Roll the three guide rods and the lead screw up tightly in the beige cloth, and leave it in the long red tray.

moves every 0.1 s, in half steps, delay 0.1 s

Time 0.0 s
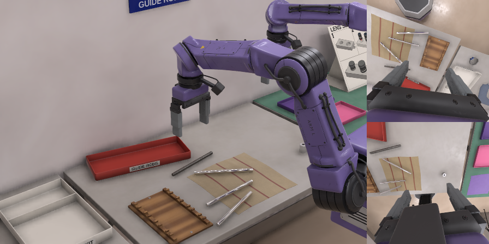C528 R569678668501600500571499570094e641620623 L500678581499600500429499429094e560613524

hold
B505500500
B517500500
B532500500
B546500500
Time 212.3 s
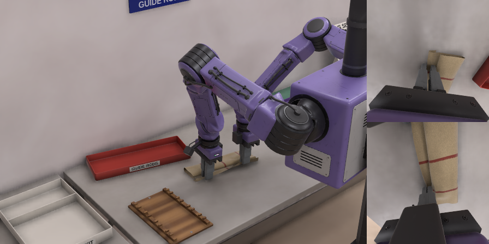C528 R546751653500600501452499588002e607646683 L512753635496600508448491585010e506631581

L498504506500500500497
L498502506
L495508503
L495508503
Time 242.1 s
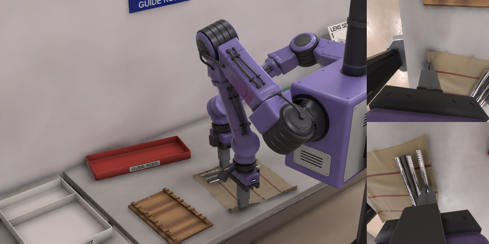C528 R528750645507599489452513587004e595656674 L538751592500600502452498588002e517615582

R496506507
hold
hold
hold
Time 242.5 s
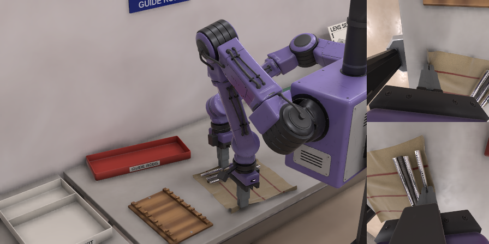C528 R527750646507599489452513587004e595657674 L538751592500600502452498588002e517615582

R500502500
R500500500
R500498500
R502494501500500500506
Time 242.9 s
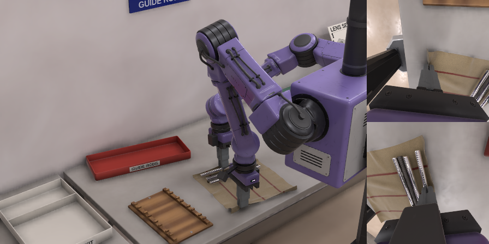C528 R527750646507599489452513587004e595656674 L538751592500600502452498588002e517615582

R503492500505500504500
R504490498510500506507
R504494495515500507500
R504496493516500509500
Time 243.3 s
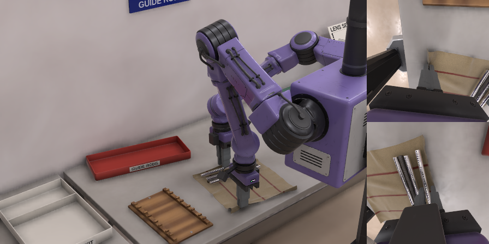C528 R528749646504600493452508587016e595653674 L538751592500600502452498588002e517615582

R504498493515500507500
R503500497510500506500
hold
R500502500
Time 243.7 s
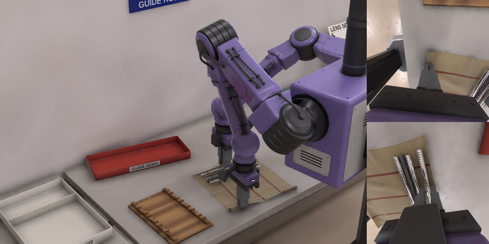C528 R528749645500600500452500588016e594650674 L538751592500600502452498588002e517615582

hold
hold
R498502499
R500506497
R501510498
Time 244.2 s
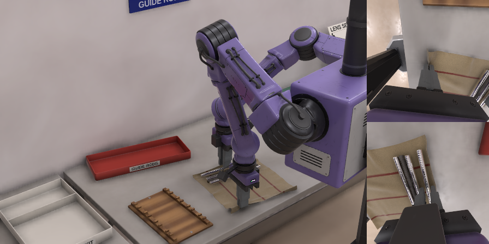C528 R528749645500600500452500588016e594650673 L538751592500600502452498588002e517615582

R501514498e502512501
R501514498e502512501
R501512498e502510501
R500508500e498506499
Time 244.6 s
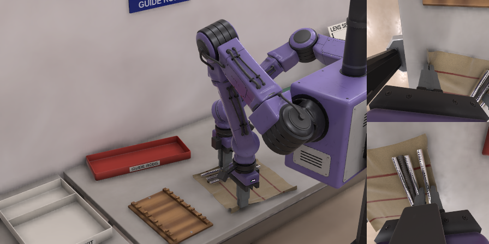C528 R528752645500600500452500587016e594652673 L538751592500600502452498588002e518615582

R500506500e498504499
Re498502499
hold
hold
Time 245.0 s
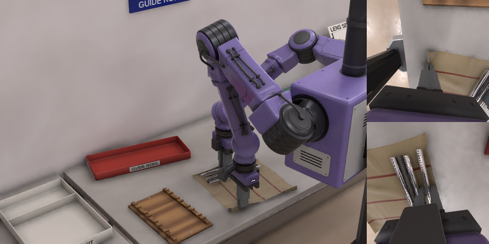C528 R528752645500600500452500588016e594653673 L538751592500600502452498588002e518615582

R500500500502500501496
hold
hold
hold
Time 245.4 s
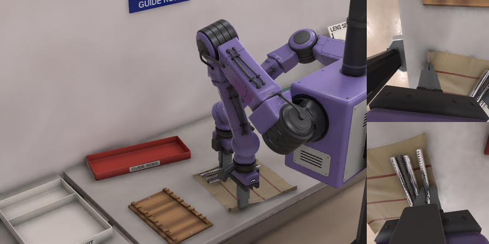C528 R528752645500600501452499588012e594653673 L538751592500600502452498588002e518615582

hold
R500498500500500500496
hold
R500498500500500500496
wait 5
R500498500
R500494500
R501488498
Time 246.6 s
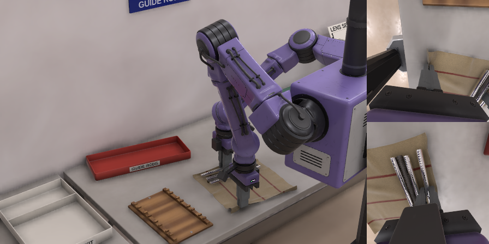C528 R528752645500600501452499588012e594652673 L538751592500600502452498588002e518615582

R501482498
R502480494
R506476490
R510478485
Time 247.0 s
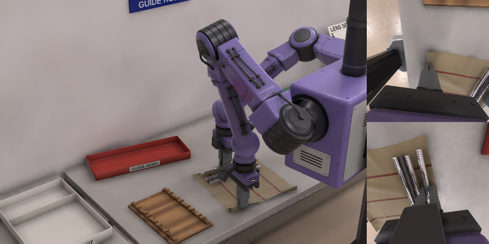C528 R528750644500600501452499588012e594650673 L538751592500600502452498588002e518615582

R515480482
R517488477e505492504
R518492476
R518498476
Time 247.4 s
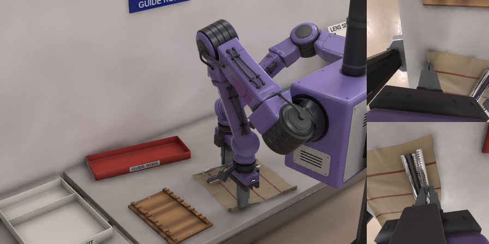C528 R531747641499600501452499587012e595648674 L538751592500600502452498588002e518615582

R517500477
R514504480
R514506480
R511508483
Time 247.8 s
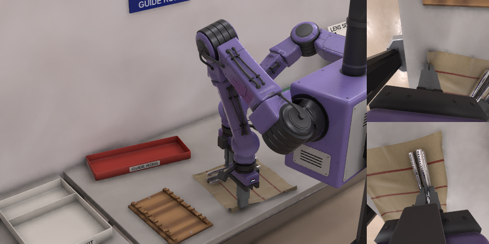C528 R533747637500600501452499588012e595647673 L538751592500600502452498588002e517615582

R509508486
R505506491
hold
hold
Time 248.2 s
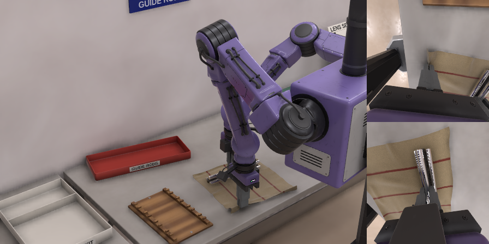C528 R535749635500600501452499588012e594647673 L538751592500600502452498588002e517615582

hold
R501502498
R501504498
R501506498
hold
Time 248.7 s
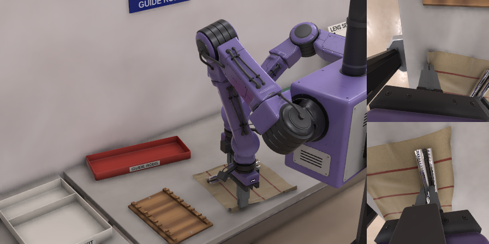C528 R535749635500600501452499587012e594647673 L538751592500600502452498588002e517615582

R500502500
R500502500
hold
R500500500500500500509
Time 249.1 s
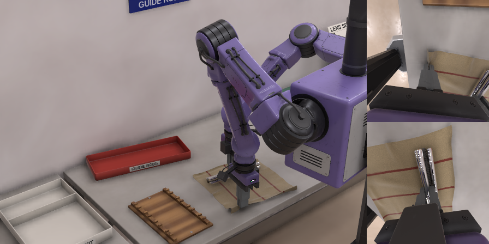C528 R535750635500600501452499588012e594647673 L538751592500600502452498588002e517615582

hold
R500500500500500500514
R500500500500500500504
R501500498
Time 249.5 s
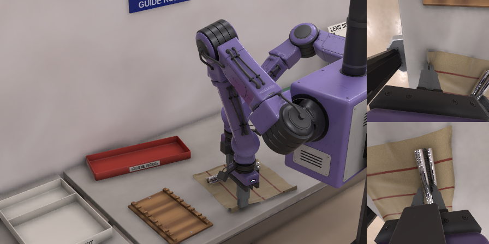C528 R535750635500600501452499587026e594648673 L538751592500600502452498588002e517615582

hold
hold
hold
R500498500
R500494500
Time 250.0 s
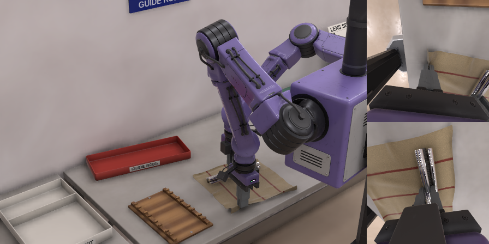C528 R535750635500600501452499587016e594647673 L538751592500600502452498588002e517615582

R500490500
R500486500
R500482500
R499478502
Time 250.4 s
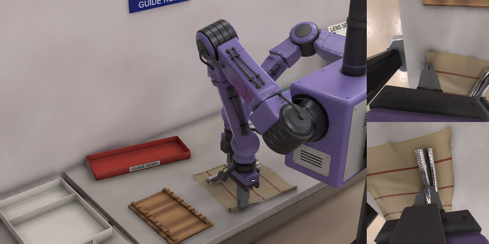C528 R535748635500600501452499587016e594646673 L538751592500600502452498588002e517615582

R499478502
R500484500
hold
hold
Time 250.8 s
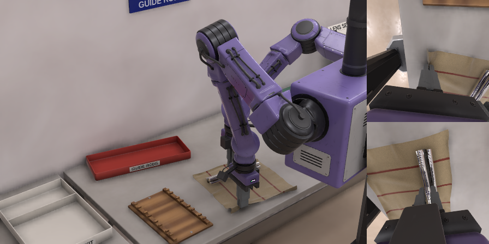C528 R535745635500600501452499587016e595644673 L538751592500600502452498588002e517615582

hold
R502498504e506508508 L500500500500500500510
R505496510498500499500e509508511
R510494516 L500492500
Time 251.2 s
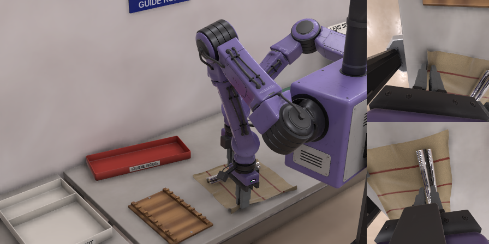C528 R535744635500600501452499587016e595645674 L538751592500600502452498588012e517615582

R513494522498502499500 L499482502
R515492526498502499500 L495472506
R515492529498502499505 L493466512e572454508
R517492533498500499500 L488464521e583454510
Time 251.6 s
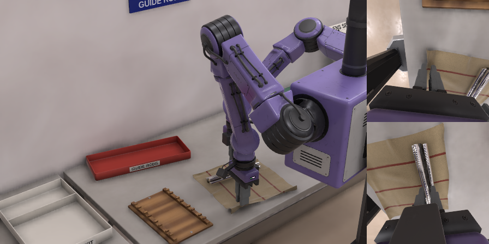C528 R537744639500600500452500588017e598644676 L538748592500600502452498588012e520612581

R517492535498500499500 L486466532e523468482
R519494540497500497500 L480466543e453488453
R516496540 L477468549
R513502540497500497500 L469470552
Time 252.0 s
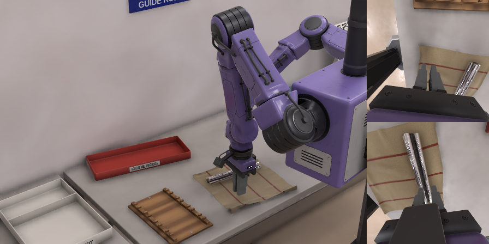C528 R540742646501600498452502588021e603643680 L535741599500600503452498588012e522606576

R512504542497500497504 L467474558498500499504
R514510543 L466478565
R512514542497502500500 L465484570496500499500
R509520536497502500500 L462490573
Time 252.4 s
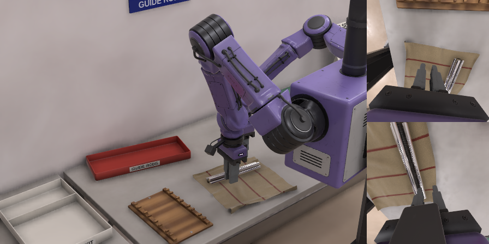C528 R542743652502600497452504588025e607644682 L530737608500600502452499588016e513609571

R505524528 L458496575497500497500
R502528520498500499500e503526505 L458502575497500497500
R500526513498500499503e500524503 L459504573497500497505
R499522507498500499500e499522502 L464510571
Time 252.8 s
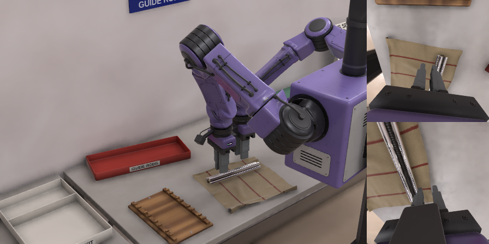C528 R543748657503600495453506588028e609648684 L522737622502600499452502588018e507618572

R500518503498500499495 L465516570498500499505
R500512500 L467522564498500499500
R500506500 L468526559497500497500
L475530552
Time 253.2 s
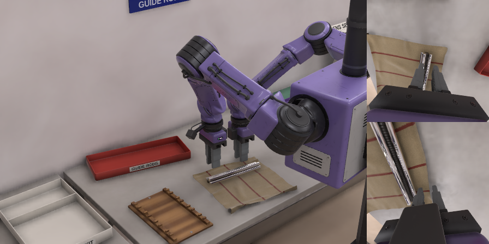C528 R543750657503600494453506588023e608650684 L517740633503600497452504588023e505624575

L483534545497500500500
L488538537
L491538529500500500505
L493536520
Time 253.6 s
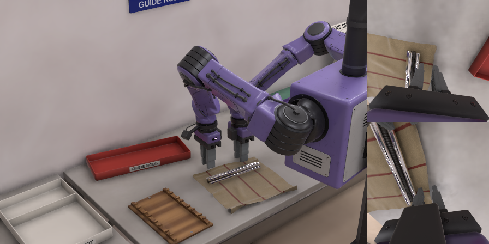C528 R543750657503600495453506588023e608650684 L513746641504600495452506588024e506635582

L495530512
L498520506502500501497
hold
hold
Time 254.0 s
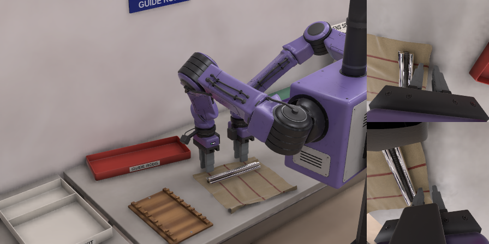C528 R543750657503600495453506588023e608650684 L513750642504600496452506588025e506638584

hold
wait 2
R500504500 L500504500
R500508500502500501497 L500508500502500501496
R500512497502500501507 L501512498
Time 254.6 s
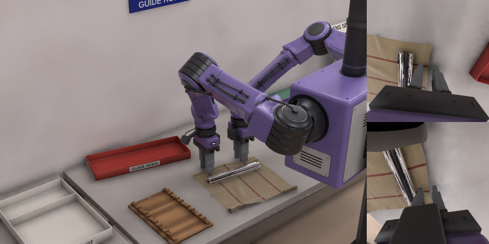C528 R543751657503600494453506588022e608650684 L513751642503600496452505588025e506638584

R500514497 L501512498e496510499
R500512497502500501500 L503510497502500501500
R500510500502500501497 L501508498502500501497
R501506498502500501507 L501506496
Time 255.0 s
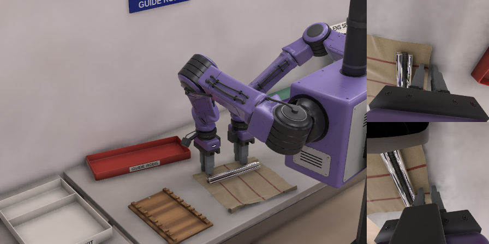C528 R543753657502600496453505588020e607651684 L513753642503600497452504588018e506640584

R503502497500500500490 L501502496500500500496
R504502495500500500496 L503500497
R505502494500500500492 L503500497500500500497
R504502493 L503500497
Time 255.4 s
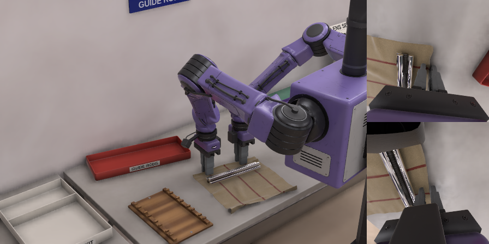C528 R543753657502600496453504588010e607651684 L513753642502600497452504588011e506639584

R504502493500500500497 L504500495500500500497
R502502494 L504500495
R502502494498500499497 L504500495500500500497
R502502494 L501500496
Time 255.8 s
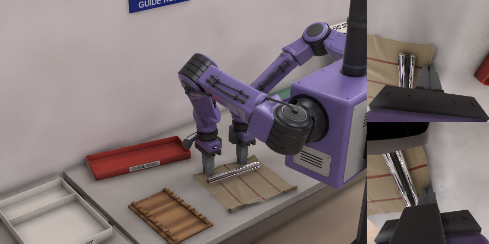C528 R544753656502600496453504588002e607650683 L514753641502600497452504588002e506639584

R502502494 L501500496
R504502495 L501500496
R504502495 L501500496
hold
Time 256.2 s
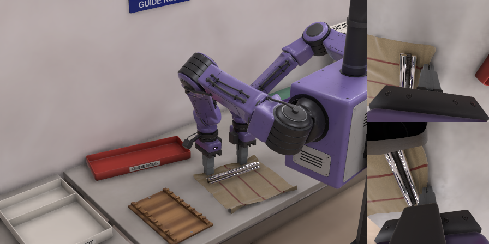C528 R544753655502600496453505588002e607650683 L514753640502600497452504588002e506638584

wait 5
R500498500502500501500 L501498498503500500500
R501496498 L501494498
R501492498504500501500 L503490497504500501500
R503488497504500501500 L503488497503500503500
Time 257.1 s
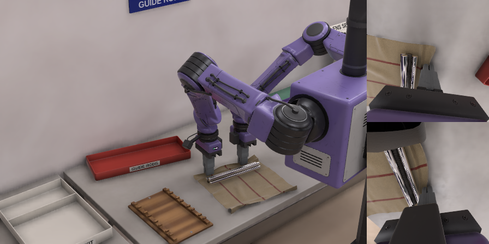C528 R544753655502600496453504588002e607650683 L514753640502600498452503588002e506638583

R502486494506500502500 L502488494505500504500
R502488494507500504500 L502488494507500504500
R502492494
hold
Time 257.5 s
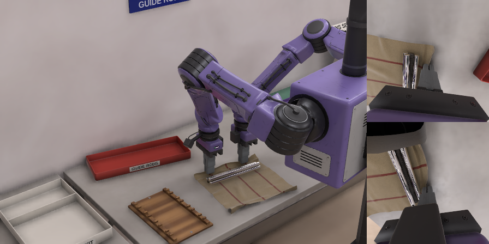C528 R545751654501600500453501588002e607647683 L514751639501600501452500588002e506634582

hold
hold
R500496500 L500494500
R500490500e509500505 L501490498
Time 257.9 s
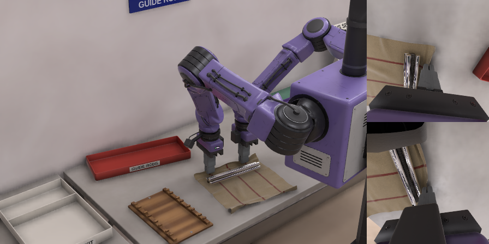C528 R545750654500600501453499588002e607646683 L514750639500600502452498588002e506633582

R501486496 L502484494
R504486493 L505486488
R507486488 L507486485
R509488486 L510490482
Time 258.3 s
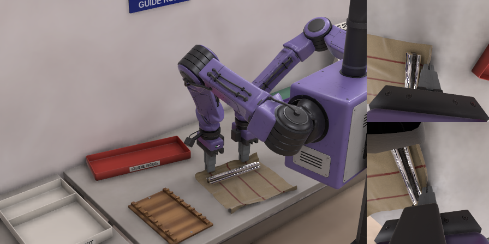C528 R545749653500600501453499588002e608646683 L515748638500600502452498588002e506632581

R511490483 L510490482
R511494483 L511492481
R510496482 L511496481
R509498484 L510500482
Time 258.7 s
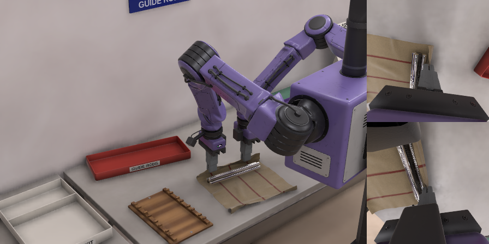C528 R547747651500600501453499588002e608644683 L517746635500600502452498588002e506629580

R506500487 L509502486
R505500488500500500515 L506502490500500500515
R505500491500500500507 L504500493499500502507
R505498491 L504500495500500500507
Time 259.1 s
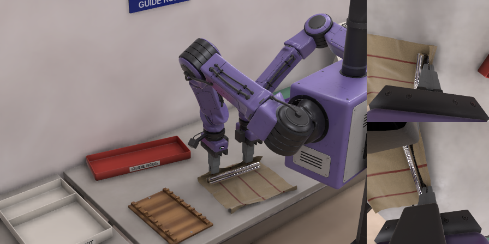C528 R548747648500600501453499588017e607643682 L518747632500600502452498588013e507627579

R504498493 L502498494
R504500493500500500504 L505498491500500500500
R505500491 L503498490
R506502490 L506500490
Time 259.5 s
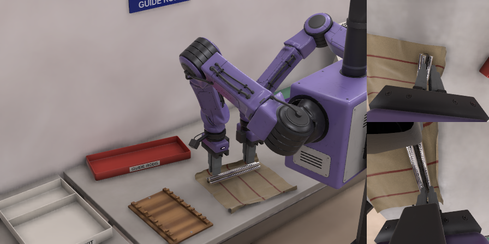C528 R549747647500600501453499588011e607642682 L519746631500600502452498588011e507626579

R507500488 L506500490
R506500487 L506500490
R506498487 L506500487
R506498487 L507500485
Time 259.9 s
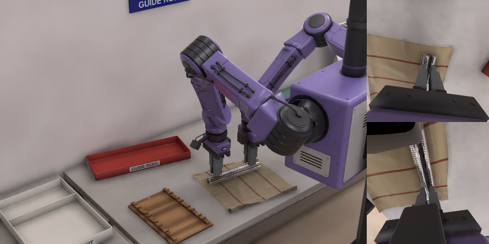C528 R550747645500600501453499588011e607642682 L519746630500600502452498588011e508625579

R506498490e505500504 L506500487
R508500491 L505500491
hold
hold
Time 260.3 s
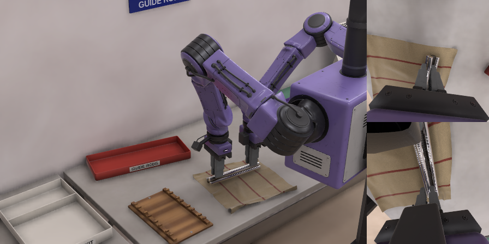C528 R551746643500600501453499588011e607642682 L520746627500600502452498588011e508624579

hold
R497496503 L497496503
R495492506 L496492507
R491486514498500499500 L491486514498500499500
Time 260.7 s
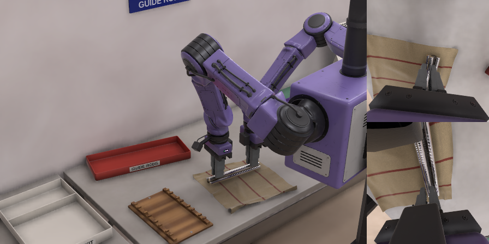C528 R551746643500600501453499588011e607642682 L521746627500600502452498588011e508624579

R490484518 L489484519
R487486525496500499500 L485486524497500497500
R485490530496500499504 L483490530497500497504
R482494534 L482494534
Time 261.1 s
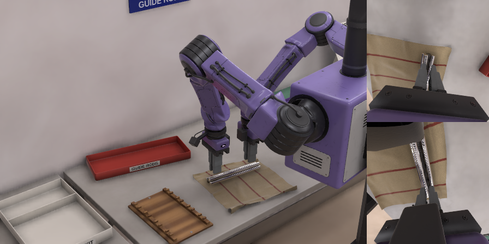C528 R548744647501600499453501588015e609641683 L518743631501600501452500588015e507625578

R480498536497500497504 L481500539496500499504
R479506537497500497500 L481506541
R480512536497500497503e500528506 L482512540496500499503
R483520533e500530506 L484518534
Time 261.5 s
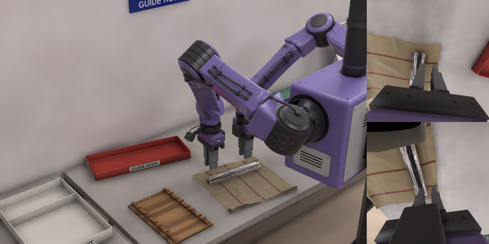C528 R545744653502600497453504588022e609644684 L515744638502600498452502588022e506630581

R487524525496500499500e497528503 L487522528497500497500
R492526519e494526500 L490526518
R494526510 L493528512498500499500
R495524506498500499500 L496524505
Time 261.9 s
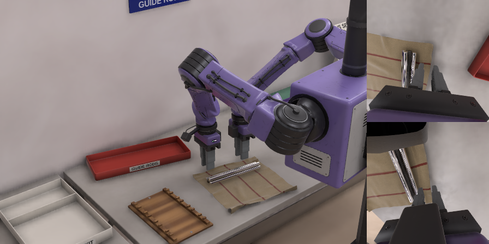C528 R543748657503600495453506588022e609647684 L513748642503600497452504588022e506635583

R497520503498500499505 L497520503498500499505
hold
R499506502500500500497 L500506500500500500497
hold
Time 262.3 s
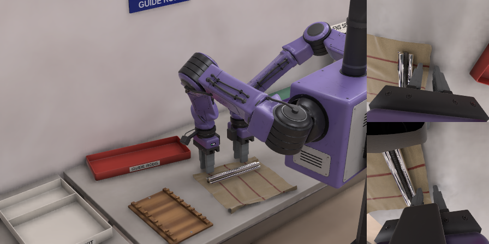C528 R543751657504600494453507588026e608650684 L513751642504600496452506588027e506639584

R500500500
hold
hold
hold
R501502498500500500503 L500504500500500500503
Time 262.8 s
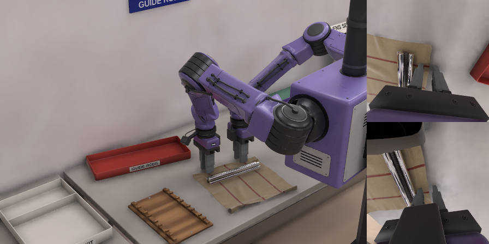C528 R543751657503600494453507588024e608650684 L513751642503600496452505588024e506638584

R503506497502500501496 L500506500500500500496e494510498
R503510497 L501510498
R501510496 L501510498
R500508497 L503510497
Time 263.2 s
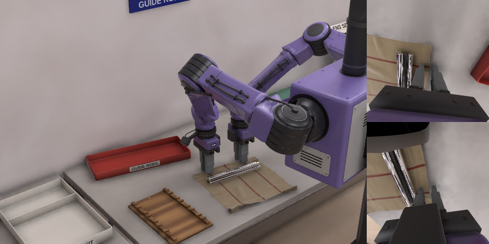C528 R543752657503600495453506588020e607651684 L513752642503600496452505588020e506640584

R500506497500500500496 L501506498502500501496
R501504498 L501504498
R503504497500500500497 L503502497500500500497
R503502497 L504502495
